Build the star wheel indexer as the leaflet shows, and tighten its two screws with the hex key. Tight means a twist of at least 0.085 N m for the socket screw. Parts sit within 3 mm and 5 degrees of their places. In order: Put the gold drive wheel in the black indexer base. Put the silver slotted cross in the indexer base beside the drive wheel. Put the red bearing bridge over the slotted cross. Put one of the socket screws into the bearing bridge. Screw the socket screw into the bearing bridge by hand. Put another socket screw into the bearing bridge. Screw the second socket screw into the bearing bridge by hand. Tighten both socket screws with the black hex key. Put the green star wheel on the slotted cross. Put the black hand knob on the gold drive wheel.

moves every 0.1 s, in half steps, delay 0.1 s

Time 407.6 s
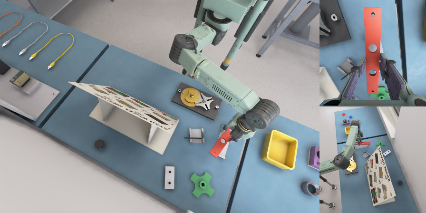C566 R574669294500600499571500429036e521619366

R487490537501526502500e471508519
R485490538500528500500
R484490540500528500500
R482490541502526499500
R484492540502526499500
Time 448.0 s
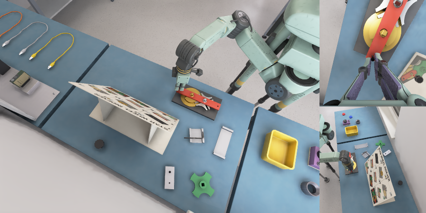C566 R525674354500600500494500400009e590632414

R500502500
R500502500
R500502500
R500502500
R500502500
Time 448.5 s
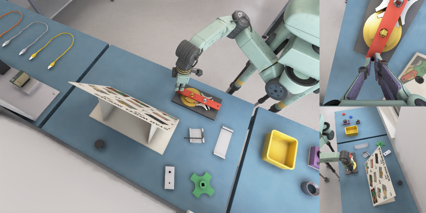C566 R525675354500600500494500400009e590632414

R500502500
R500502500
R500502500
R500502500
R501504502
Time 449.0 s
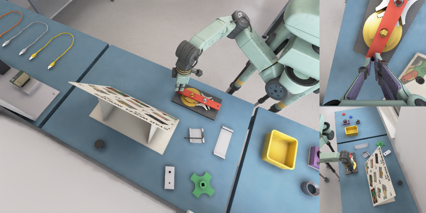C566 R525675354500600500494500400009e590632415

hold
R500502500
R499502498
hold
R500502500
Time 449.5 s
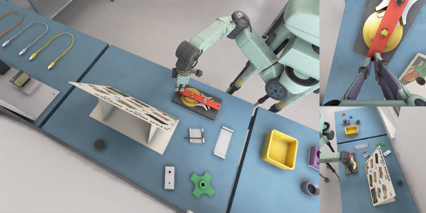C566 R525676354500600500494500400009e590633415

R500502500
R500502500
R500502500
hold
hold
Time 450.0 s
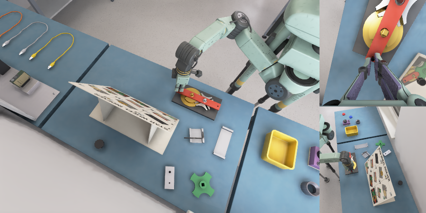C566 R525677354500600500494500400009e590633415

hold
hold
hold
hold
hold
hold
hold
hold
R500502500
hold
R500500500
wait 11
R500500500500510500500
R501502502500526500500
R500502503500536500500
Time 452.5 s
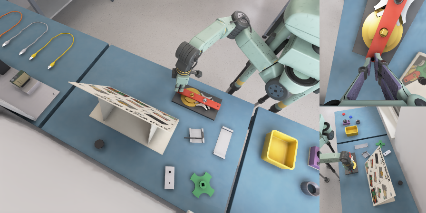C566 R525676354500600500486500401009e590632415

R500504503500540500500
R500504503500540500500
R501502502500540500500
R501502502500540500500
R503502503500542500500
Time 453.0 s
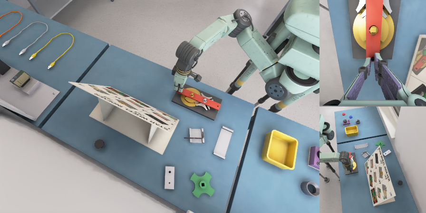C566 R525676355500600499450499413009e591630415

R503504503500540500500
R501502502502540499500
R501502502502540499500
R503502503500540500500
R503502503500540500500
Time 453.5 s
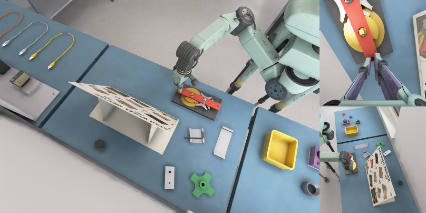C566 R525676355500600500422499438008e593627415

R503502503500540500500
R503502503500540500500
R503504503502540499500
R503502503502538499500
R504502502500540500500
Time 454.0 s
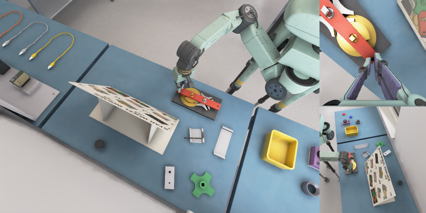C566 R526677356500600500405500470008e594624415

R504502502500540500500
R504502502500540497500
R504502502500540497500
R504502502502540499500
R504502502502540499500
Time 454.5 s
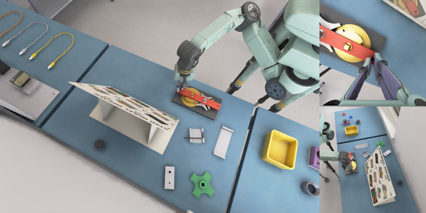C566 R526677356500600499400500508008e596621414

R504504502502540499500
R504502502500540500500
R500500500500500500500
hold
hold
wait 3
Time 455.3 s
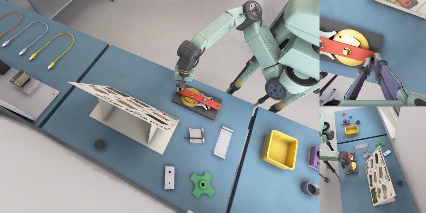C566 R526677356500600499402500519008e596620414

hold
hold
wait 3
Re491526508
Re482556513
Re475572513
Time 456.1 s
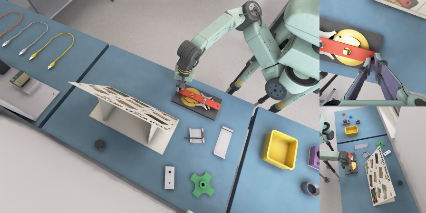C566 R526677356500600499402500519008e594625415

Re474574509
Re474576503
Re473576499
Re474574493
Re474572491
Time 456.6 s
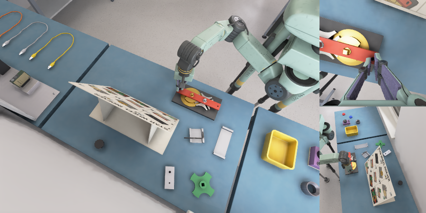C566 R526676356500600500402500519008e587645416

Re481554490
hold
hold
hold
hold
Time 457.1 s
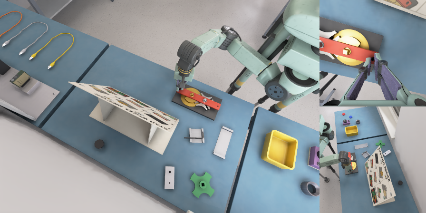C566 R526676356500600499402500519008e585652415

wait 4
R500502500500504500500
R502502499500518500500
R502502499500534500500
R502502499500540500500
R502502499500540500500
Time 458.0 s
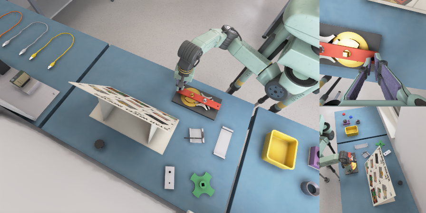C566 R527676356500600499407500535008e586651415

R502502499499540498500
R502502499499540498500
R503502497502540499500
R502502499502538499500
R503502497500540500500
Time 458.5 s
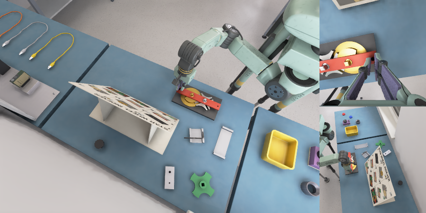C566 R527676356500600500428500570008e586649415

R503502497500540500500
R502502499499540498500
R502502499499540498500
R503502497500540500500
R502502496502540499500
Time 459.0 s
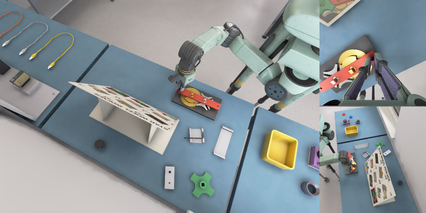C566 R527676355500600499459501591008e587647416

R502502496500540497500
R502502496499540498500
R502502496500540500500
R502502496500538500500
R500502497499538498500
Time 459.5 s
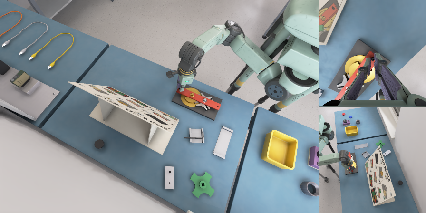C566 R528676355500600500492500600008e587644416

R500502497499540498500
R500502497499540498500
R502502496500540500500
R502502496500540500500
R500502497499540498500
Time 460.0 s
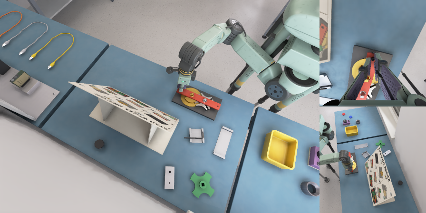C566 R528676354500600500529500596008e588642416

R500502497499540498500
R500502497499536498500
R500502497500522500500
hold
hold
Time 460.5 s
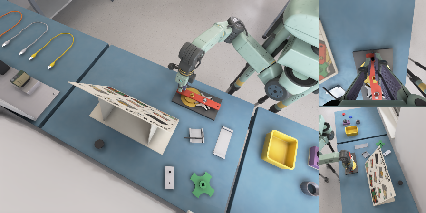C566 R528676354500600499555501584008e589640416

hold
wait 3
R502502499499498498500
R500500500500500500500
hold
hold
